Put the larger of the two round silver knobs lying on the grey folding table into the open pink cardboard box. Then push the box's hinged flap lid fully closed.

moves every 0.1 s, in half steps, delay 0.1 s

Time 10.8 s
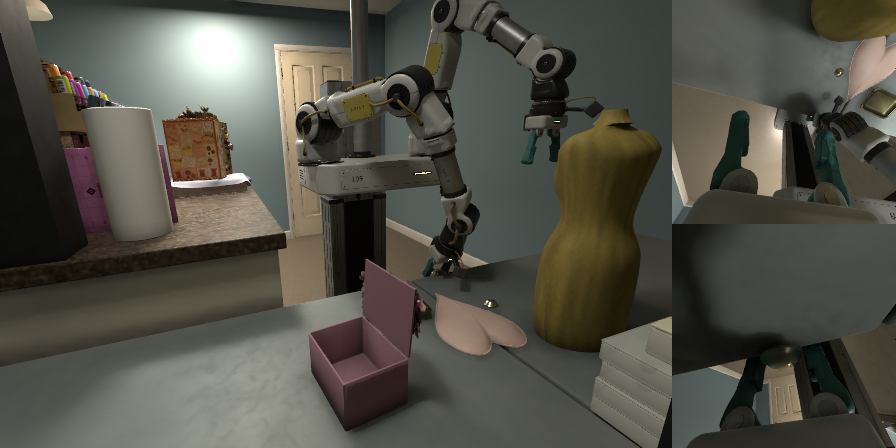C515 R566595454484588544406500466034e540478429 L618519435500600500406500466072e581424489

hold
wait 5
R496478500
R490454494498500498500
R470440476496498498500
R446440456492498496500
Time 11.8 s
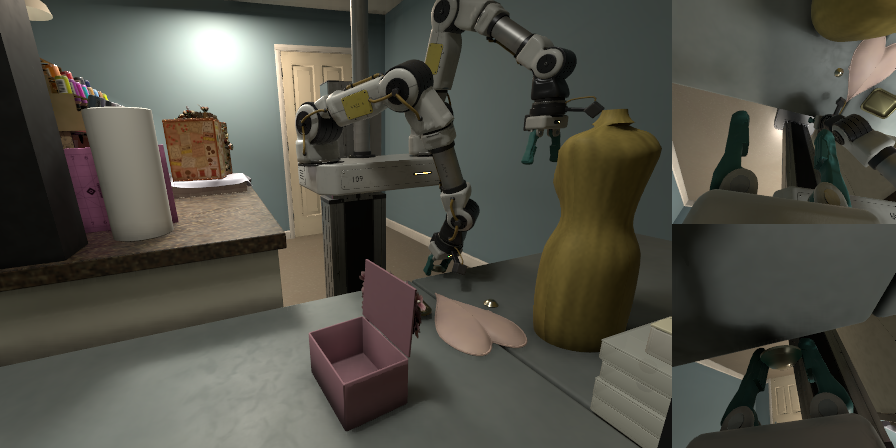C515 R565590453484589543406500466032e539474429 L619519435500600500406500466072e581424489

R426444437490498496500
R417450429490496496500
R413458425490496498500
R413464425488498498500
R413468423488498496500
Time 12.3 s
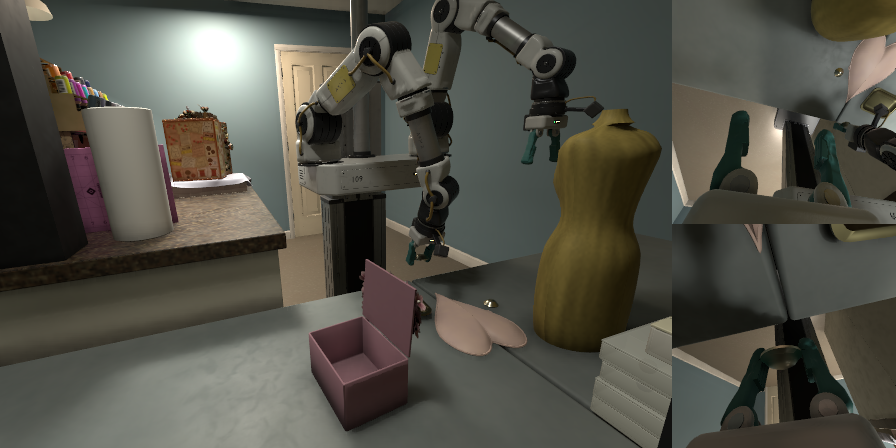C515 R549577438487592536407501464032e525457425 L618519435500600500406500466072e581424489

R411470421488496496500
R411474421488496496500
R411476421488498496500
R413478421488498496500
R413480419488496498500
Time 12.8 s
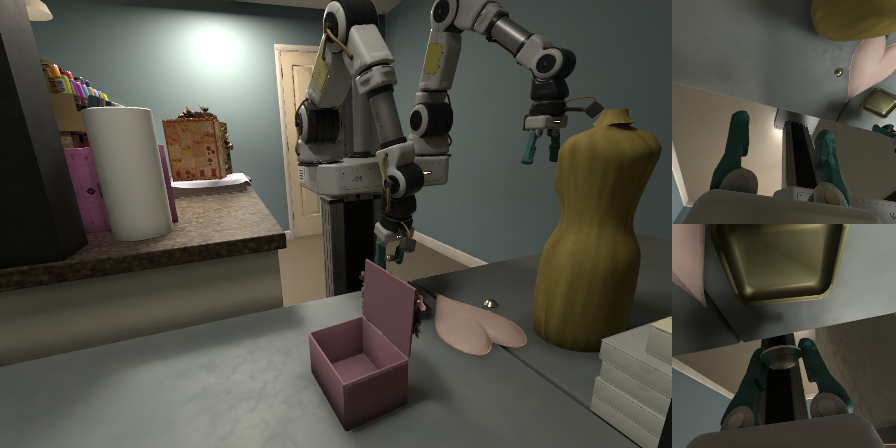C515 R527570418491596526407501462032e509448424 L618519435500600500406500466072e581424489

R415482417488496496500
R417482415488498496500e436496492
R421484411488498496500
R427486405488498496500
R439490400488498496500
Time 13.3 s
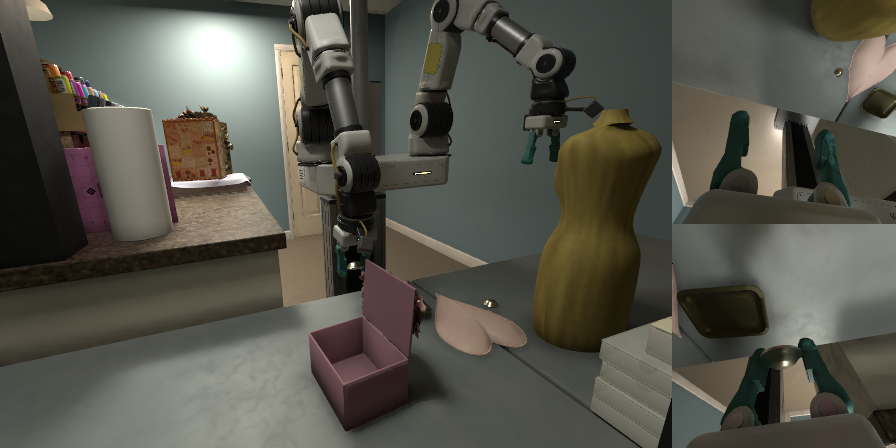C515 R506566397494598516408501460032e494446422 L618519435500600500406500466072e581424489

R453492394486498496500
R475498388486496496500
R497502386486496496500
R525510394488498496500
R545514408488498496500
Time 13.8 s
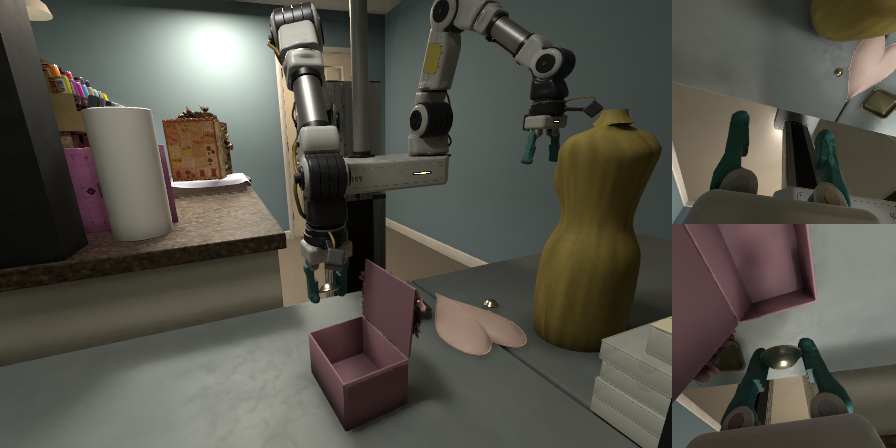C515 R496565369497600507410501457032e486454416 L618519435500600500406500466072e581424489

R546514434490498496500
R536508460492498498500
R524504482
R512500494
hold
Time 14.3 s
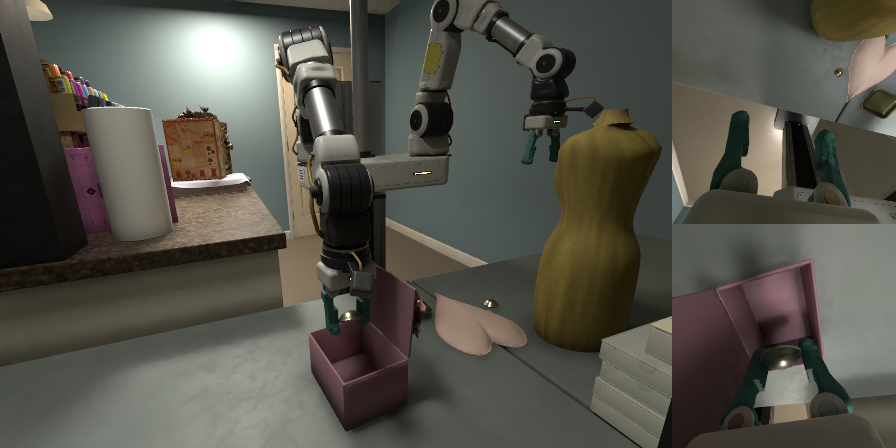C515 R504568354499600501410500456032e490464411 L618519435500600500406500466072e581424489

hold
hold
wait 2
R502498504
R504498504
R502498504
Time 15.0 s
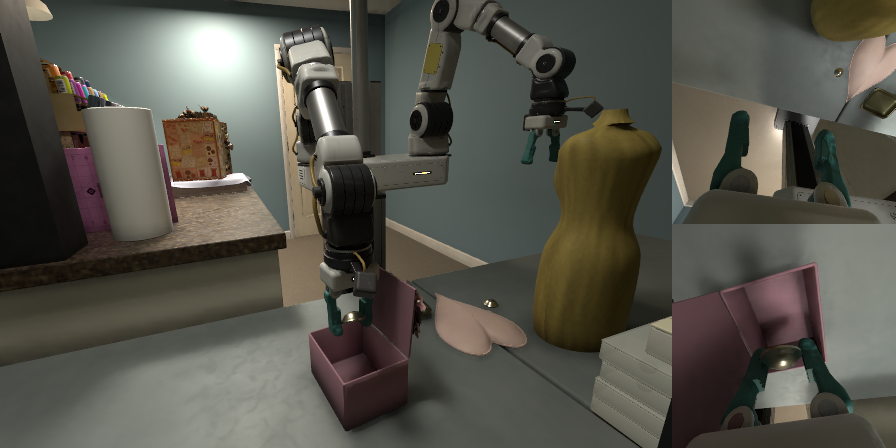C515 R505568354500600500410500456032e490464411 L618519435500600500406500466072e581424489

hold
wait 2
R500518498
R500540496
R502560494
R502566494
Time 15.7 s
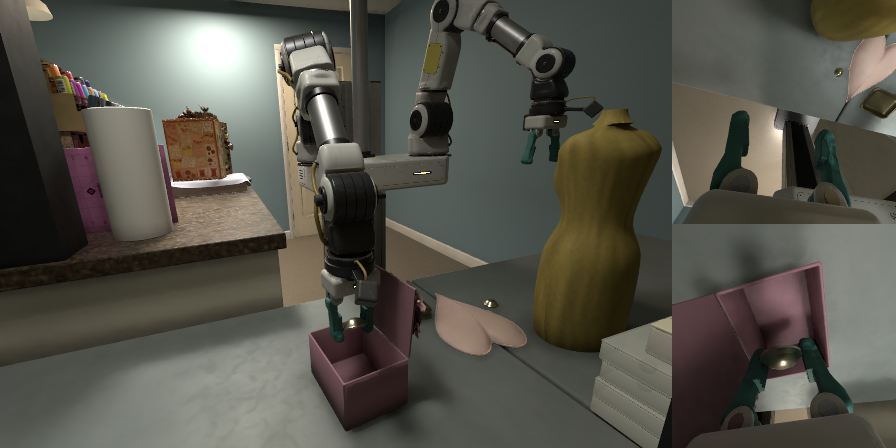C515 R505571354500600501410500456032e490467409 L618519435500600500406500466072e581424489

R502566494
R502560496
R502548498
R502532500
R502516500
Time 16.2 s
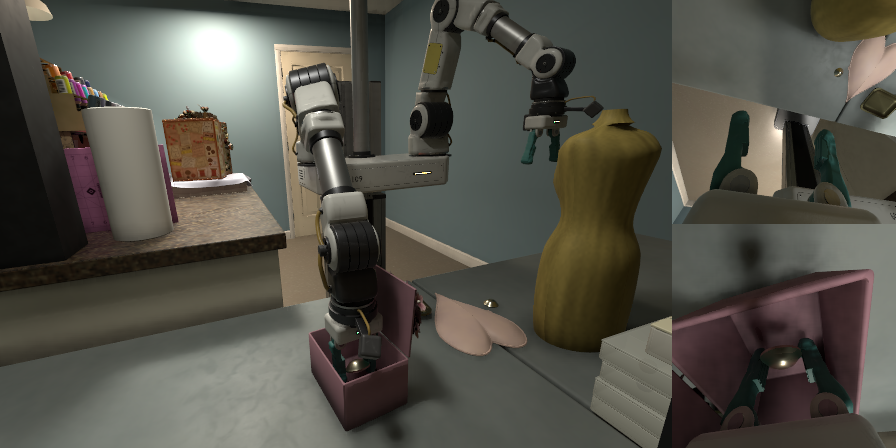C515 R506588352500600501410500456032e492481406 L618519435500600500406500466072e581424489

hold
hold
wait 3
R498498500
hold
hold
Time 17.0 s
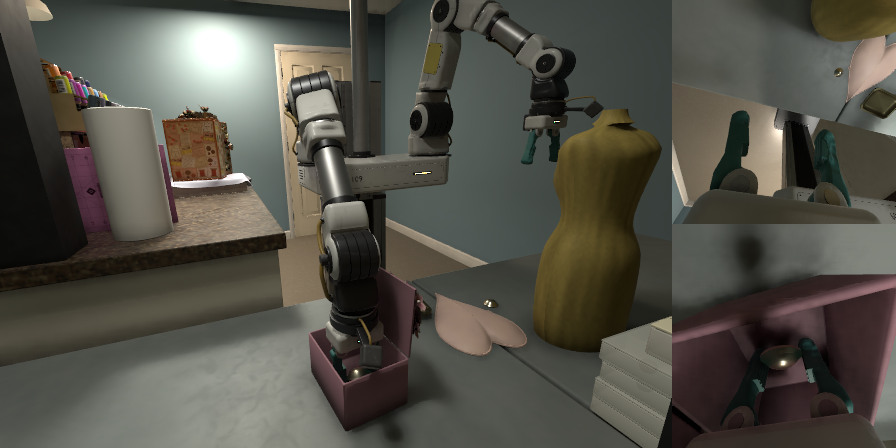C515 R506590351500600500410500456032e492483406 L618519435500600500406500466072e581424489

hold
R500496502498500500515
R500496502498500500512
R500498502
hold
hold
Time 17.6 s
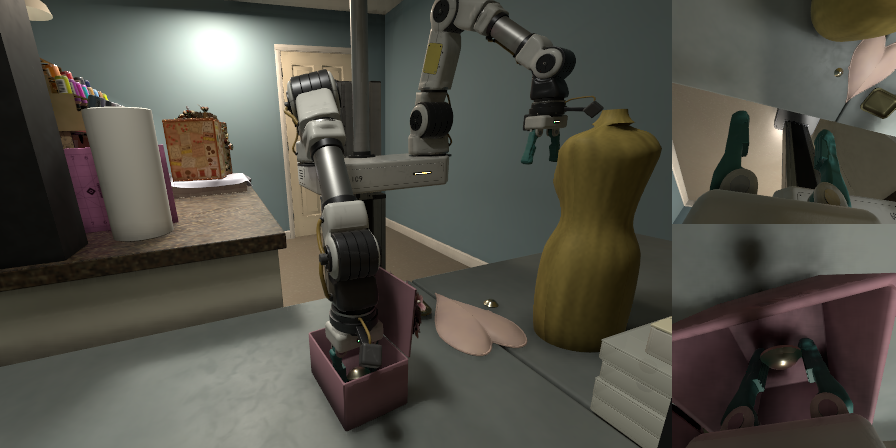C515 R506590351500600499410499456032e492483406 L618519435500600500406500466072e581424489

hold
hold
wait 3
R500480504
R498460506
R496440508
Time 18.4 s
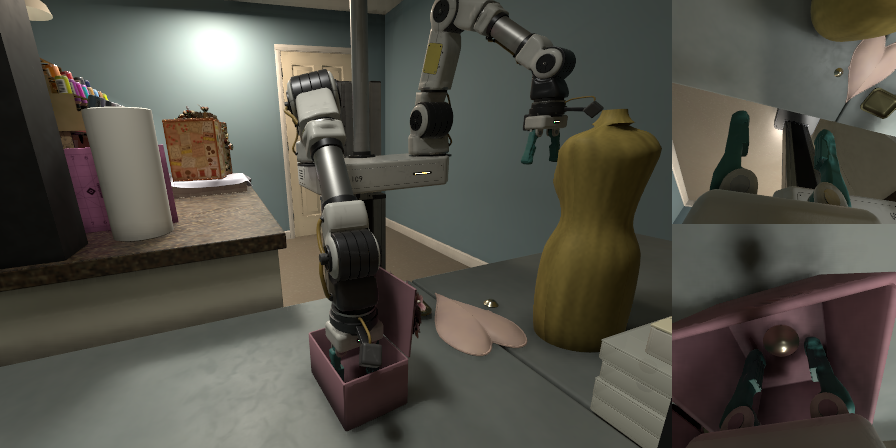C515 R506589351500600499410499456044e492482406 L618519435500600500406500466072e581424489

R496430508
R498426508
R498430508
R498444508
R498460506
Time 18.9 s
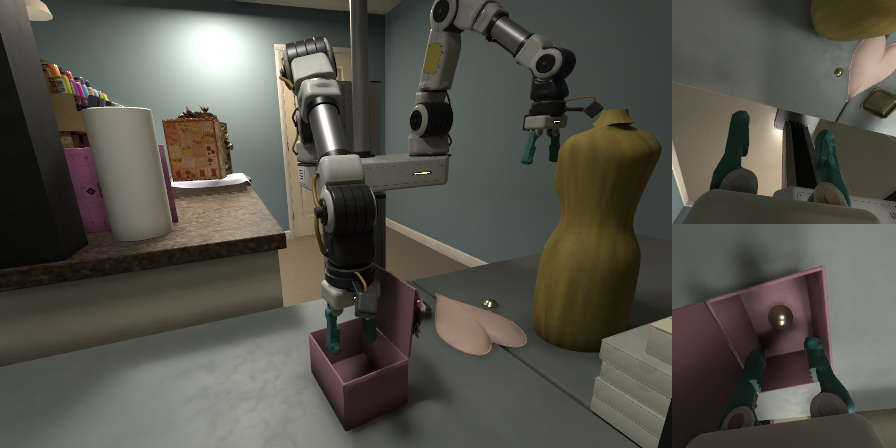C515 R505573353500600499410499456044e491467409 L618519435500600500406500466072e581424489

R500480504
R500492504
hold
hold
R502474502502500500460
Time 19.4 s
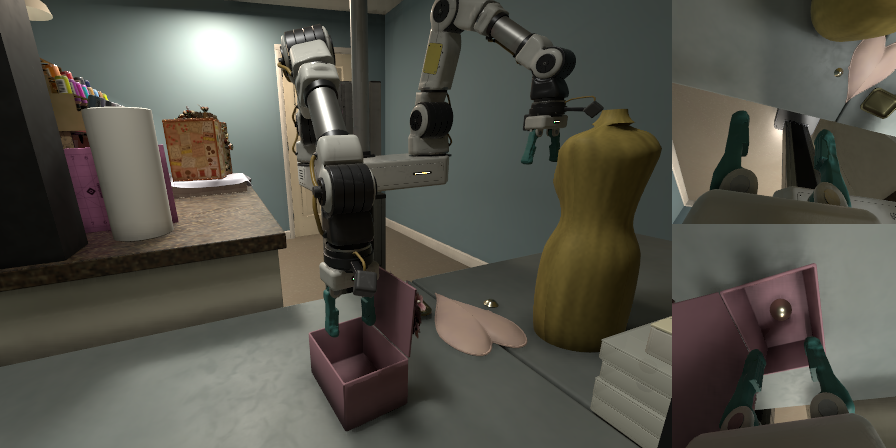C515 R505568354500600499410499456044e490463411 L618519435500600500406500466072e581424489

R504448504500500500460
R510420506500500500460
R520408512e496446532
R540406520
R560418530500498500468
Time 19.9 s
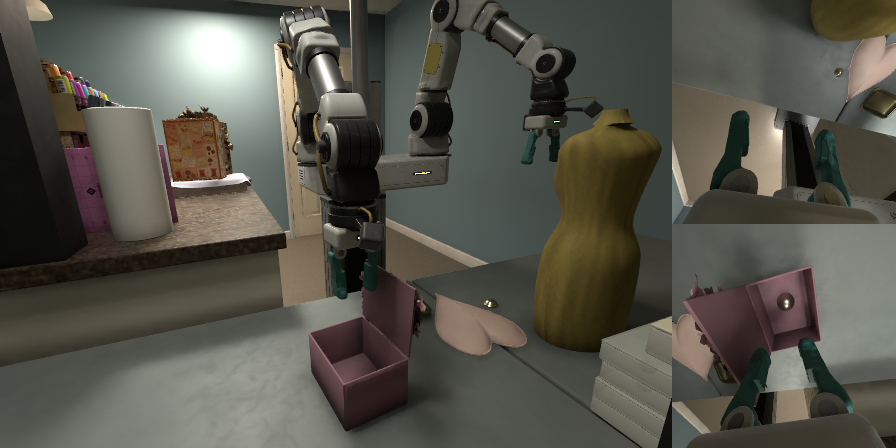C515 R507554355500600499410500456032e490454415 L618519435500600500406500466072e581424489

R582452541
R594486547502500500500
R596520547
R588544541
R566570526
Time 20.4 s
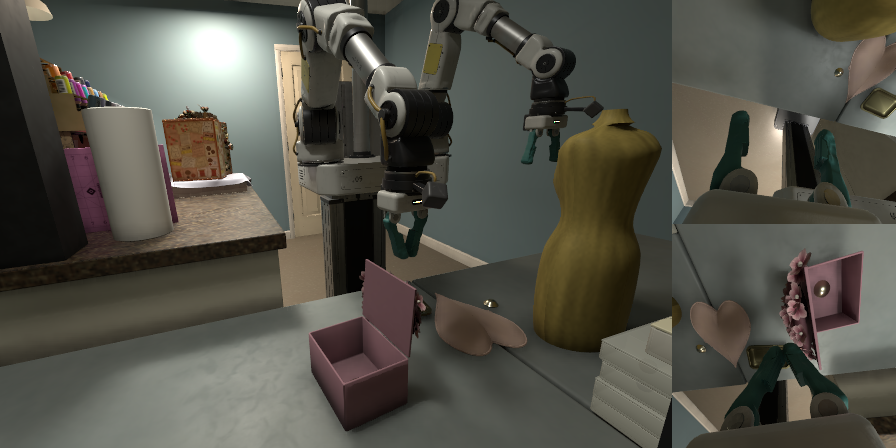C515 R527545364500600500410499456000e498447421 L618519435500600500406500466072e581424489

R536584510
R502576494
R476552482
R458516478
R452488478
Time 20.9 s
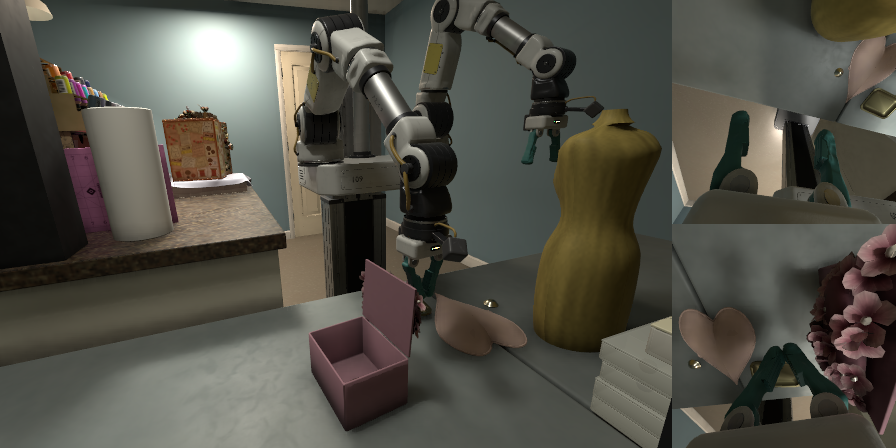C515 R533563365500600500410500456000e504458415 L618519435500600500406500466072e581424489

R450474478
R448472478
R448478476
R448488476
R448498476
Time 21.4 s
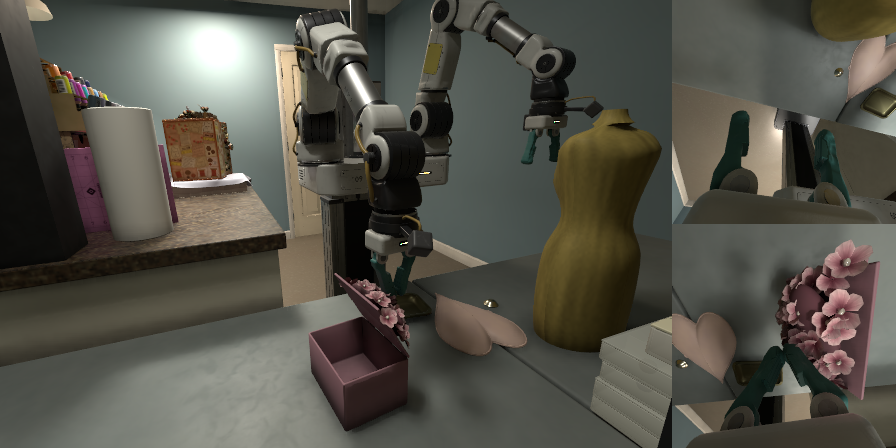C515 R521558359500600500410500456000e497456415 L618519435500600500406500466072e581424489

R446506476
R450516478
R456524482
R466526486
R476522490
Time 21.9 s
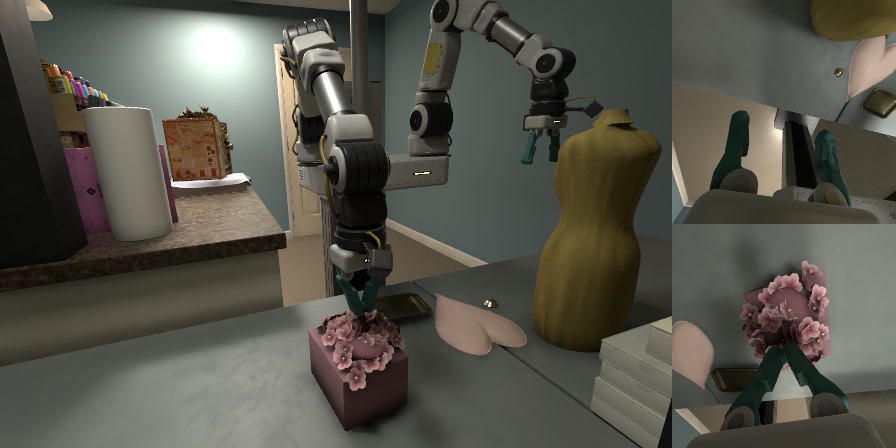C515 R508562352500600500410500456000e491461412 L618519435500600500406500466072e581424489

R488512496
R496504500
hold
hold
hold
R498478502500500500540
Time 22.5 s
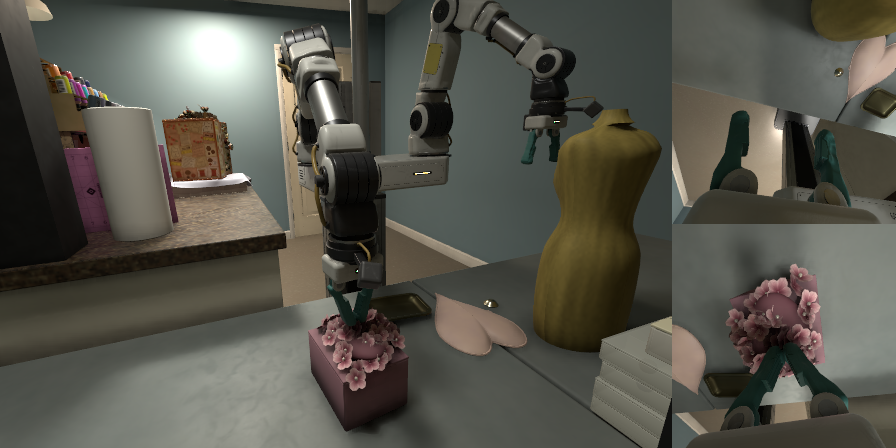C515 R506564351500600500410500456000e490463411 L618519435500600500406500466072e581424489

R498452506500500500540
R498430526500500500540
R496428550500500500540
R491442574500500500540
R489462584500500500540
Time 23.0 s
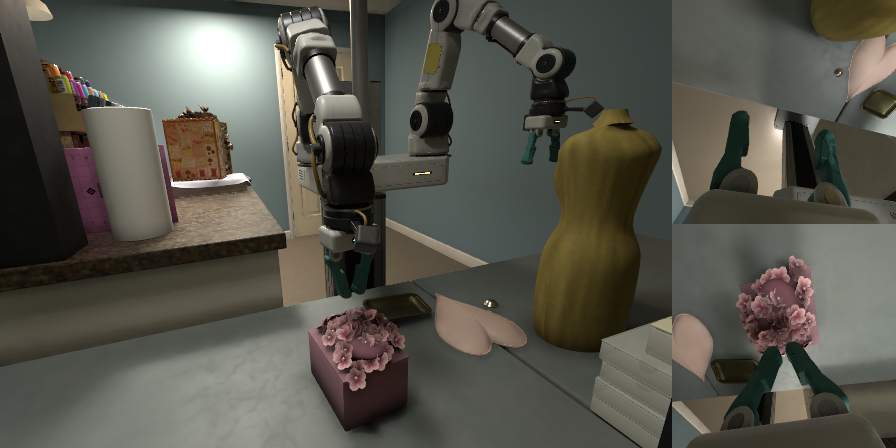C515 R505555354500600500410500456006e489453417 L618519434500600500406500466072e581424489

R489478574502500500529
R492486554
R496492530
hold
hold
